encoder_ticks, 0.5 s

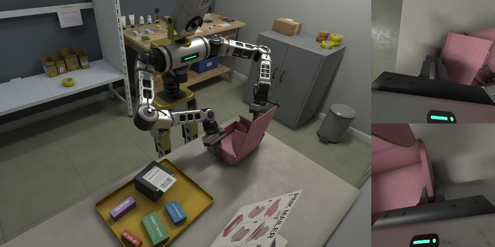R joints 68 35 -97 110 -149 72 -94, 472 -99 883, 56 3 -83, 4 -100 -1, 9. L joints 75 54 -92 107 -103 58 -121, 460 172 920, 22 -30 -93, 5 -95 31, 13. Torso joints 466. Base. Camera 927 -754 1684, -58 53 -62, 65 76 4
2822,2448,940,3305,350,2872,978,9,2906,2664,1001,3268,877,2704,674,13,466,0,0,2048

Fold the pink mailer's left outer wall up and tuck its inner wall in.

2812,2449,934,3300,329,2859,987,7,2776,2820,1092,3245,1189,2496,343,76,466,0,0,2048
